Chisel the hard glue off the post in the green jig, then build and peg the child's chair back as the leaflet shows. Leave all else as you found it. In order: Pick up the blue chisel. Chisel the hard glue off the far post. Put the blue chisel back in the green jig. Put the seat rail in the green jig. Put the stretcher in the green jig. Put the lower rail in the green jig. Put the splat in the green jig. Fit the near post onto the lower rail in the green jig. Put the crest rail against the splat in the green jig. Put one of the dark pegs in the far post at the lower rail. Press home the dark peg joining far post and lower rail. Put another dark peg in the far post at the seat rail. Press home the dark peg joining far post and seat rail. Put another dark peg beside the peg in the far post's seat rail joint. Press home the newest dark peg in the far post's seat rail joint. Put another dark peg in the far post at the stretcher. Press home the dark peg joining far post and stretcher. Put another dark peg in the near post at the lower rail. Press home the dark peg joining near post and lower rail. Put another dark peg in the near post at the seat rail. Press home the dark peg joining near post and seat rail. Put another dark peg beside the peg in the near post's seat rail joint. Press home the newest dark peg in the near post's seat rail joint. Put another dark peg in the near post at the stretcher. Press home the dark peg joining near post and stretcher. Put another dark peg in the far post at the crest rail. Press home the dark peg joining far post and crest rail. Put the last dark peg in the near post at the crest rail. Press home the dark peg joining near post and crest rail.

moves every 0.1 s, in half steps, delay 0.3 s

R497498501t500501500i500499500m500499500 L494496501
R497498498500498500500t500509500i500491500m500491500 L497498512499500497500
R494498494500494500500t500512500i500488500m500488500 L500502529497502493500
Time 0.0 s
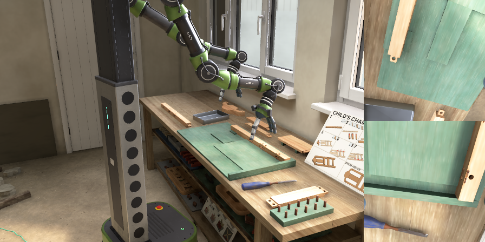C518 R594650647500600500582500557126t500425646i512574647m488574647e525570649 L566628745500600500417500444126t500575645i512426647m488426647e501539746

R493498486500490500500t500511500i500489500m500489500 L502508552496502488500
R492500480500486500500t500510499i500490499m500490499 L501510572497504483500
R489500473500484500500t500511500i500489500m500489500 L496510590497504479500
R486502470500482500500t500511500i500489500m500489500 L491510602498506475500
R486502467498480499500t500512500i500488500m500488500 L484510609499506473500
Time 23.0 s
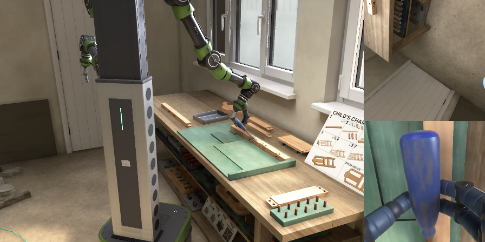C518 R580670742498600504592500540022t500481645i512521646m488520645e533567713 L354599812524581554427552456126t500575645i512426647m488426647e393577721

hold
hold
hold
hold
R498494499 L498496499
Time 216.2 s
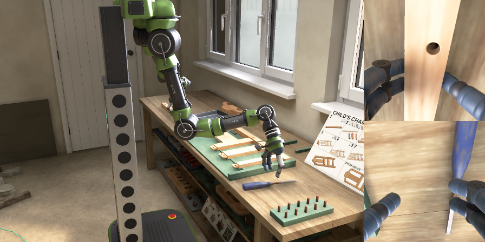C518 R589664576499600500467500594052t500465645i512534647m488534646e501624610 L479686860495599513407500464029t500522644i512476646m488476646e473600783

L502460494500510500500
L504460491500512500500
L505464489500512500500
L506468487500512500500
L504474486500512500500
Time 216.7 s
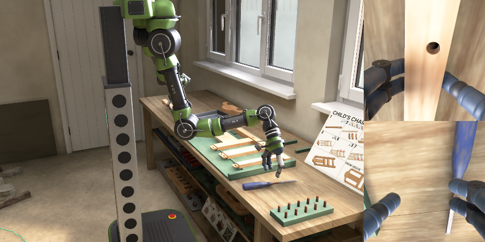C518 R589664576499600500467500594052t500465645i512534647m488534646e501624610 L479679860495599513406500467029t500523644i512476646m488476646e471604779

L504478491
L501484491500506500500
hold
hold
hold
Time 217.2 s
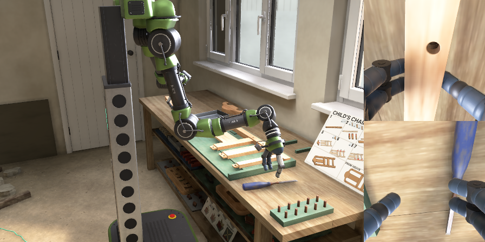C518 R589664576499600500467500594052t500465645i512534647m488534646e501624610 L481674858496599513403500475029t500523644i512476646m488476646e471608774

L498496499
hold
L502492497501502498500
L507488490500508500500
L514482483498514499500
L519478474498520499500
L525472469498526499500
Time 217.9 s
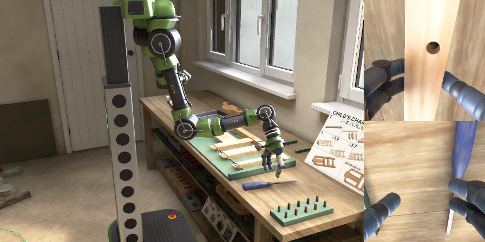C518 R589664576499600500467500594052t500465645i512534647m488534646e501624610 L481673858497599513403500476029t500523644i512476646m488476646e471608774

L531470463498530499500
L536470459498532499500
L538474456498532499500
L541478455498534499500
L543484452499534502500
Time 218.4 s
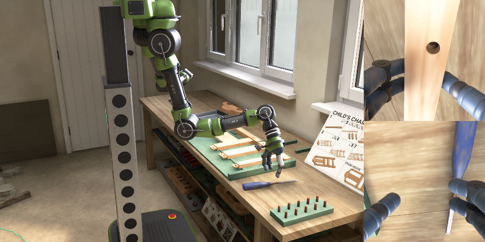C518 R589664576499600500467500594052t500465645i512534647m488534646e501624610 L485669853499599513400500491029t500522644i512476646m488476646e471612767

L546488449499534502500
L548490445500534500500
L549490444498534499500
L551488445500534500500
L549486446500534500500t500469486i500528488
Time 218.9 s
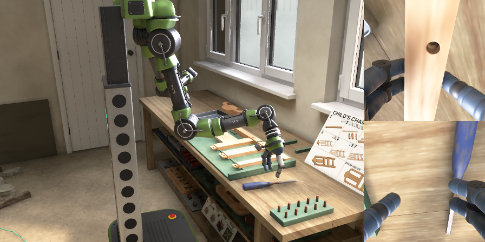C518 R589664576499600500467500594052t500465645i512534647m488534646e501624610 L493666845502599512401500513029t500522644i512476646m488476646e471617758

L547488447500532500500
L545492446498532499500
L546494444498534499500
L544494440500534500500
L543494437500534500500
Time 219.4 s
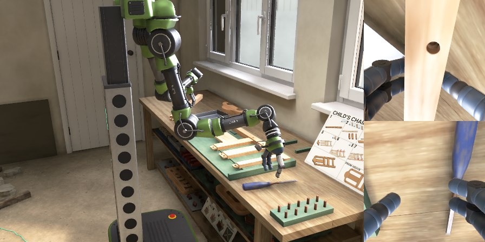C518 R589664576499600500467500594052t500465645i512534647m488534646e501624610 L505664832504599511408500539029t500523644i512476646m488476646e471620749

L542494436501534498500
L540496435501534498500
L538498434498534499500
L535500435498534499500
L534500434498532499500
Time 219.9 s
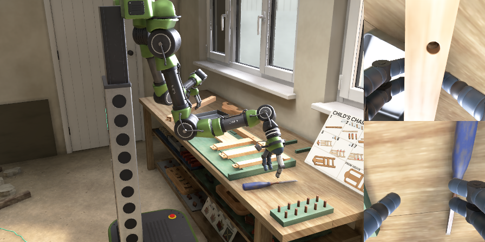C518 R589664576499600500467500594052t500465645i512534647m488534646e501624610 L514664821506599510419500558029t500523644i512476646m488476646e469623740

L532500433500532500500
L532496433500534500500
L530496431500534500500
L529494433500534500500
L529494430500534500500
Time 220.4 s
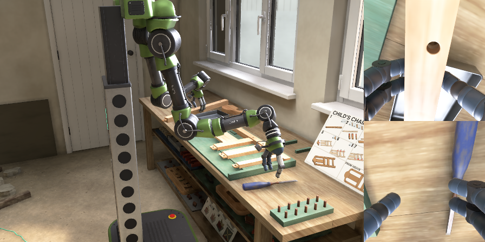C518 R589664576499600500467500594052t500465645i512534647m488534646e501624610 L523664806509599507437500578029t500523644i512476646m488476646e465625732

L529494430498534499500
L529494430498534499500
L527494429498534499500
L523496429500532500500
L519498427500534500500
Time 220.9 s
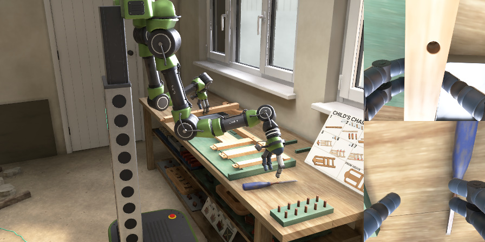C518 R589664576499600500467500594052t500465645i512534647m488534646e501624610 L530664792510599505458499591029t500522644i512476646m488476646e461626726

L513502422500534500500
L510504418498534499500
L510504416498534499500
L510502416500534500500
L509498417500534500500
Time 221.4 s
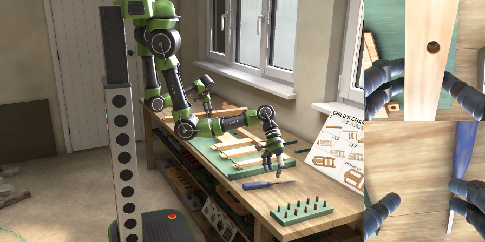C518 R589664576499600500467500594052t500465645i512534647m488534646e501624610 L535664777511599503482499598029t500522644i512476646m488476646e455627722

L508498419500532500500t500470487i500529487
L505498415498532499500
L505498415498534499500
L506498413497534501500
L508498415500534500500
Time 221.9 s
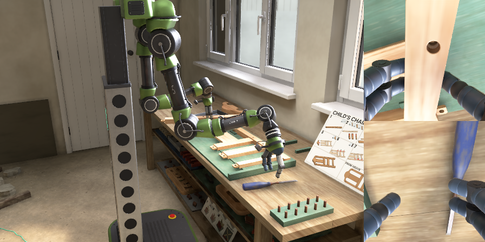C518 R589664576499600500467500594052t500465645i512534647m488534646e501624610 L537665759511599500507499600029t500523644i512476646m488476646e448627719

L509500417500534500500
L506500418500534500500
L506500418497534501500
L504500417497534501500
L501502417498534499500
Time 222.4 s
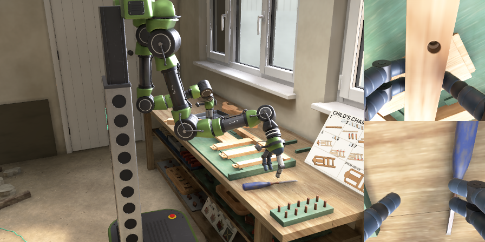C518 R589664576499600500467500594052t500465645i512534647m488534646e501624610 L539665741511599498531499595029t500523645i512477646m488476646e443626720

L494504417500534500500
L487504417500534500500
L484506418500534500500
L485504421497534501500
R497498501 L488504420497532501500
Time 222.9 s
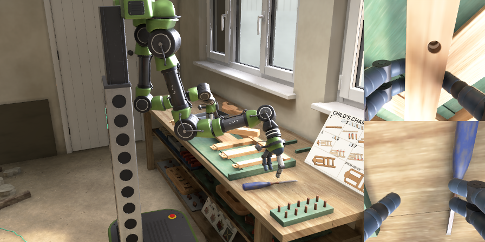C518 R589664576499600500467500594052t500465645i512534647m488534646e501624610 L540666723510599495553499585029t500523645i512477646m488476646e441626722

L490502420497532501500
L490502420500534500500
L488504420500534500500
L485504421500534500500
L483504420498534499500
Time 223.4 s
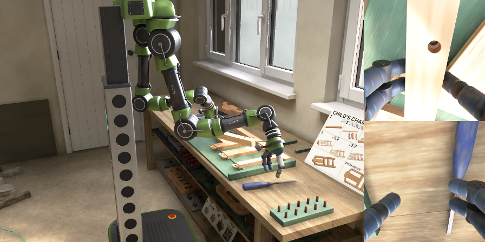C518 R589664576499600500467500594052t500465645i512534647m488534646e501624610 L538668706508599492572500569029t500523645i512477646m488477646e439626725

L483506424497532501500
L481514430497530501500
L482522443500526500500
L482528455500522500500
L485524471500516500500
